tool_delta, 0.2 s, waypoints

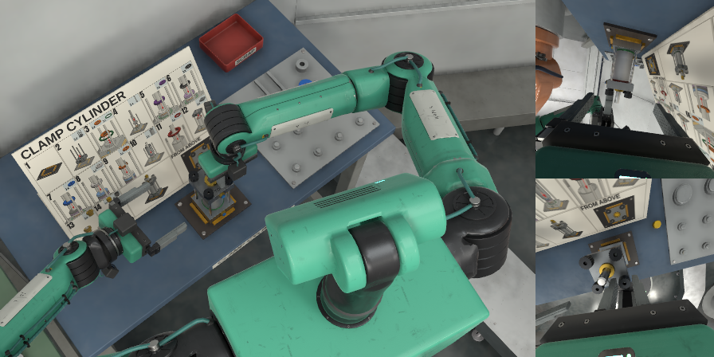R -33 1284 602, -1 100 0, 83 1 55, 27. L -167 1298 536, 72 21 66, -67 0 74, 110. Base. Camera 1436, 4 91 42, 100 -4 0

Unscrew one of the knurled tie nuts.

R500500501500500508500 L500500500 B500500500
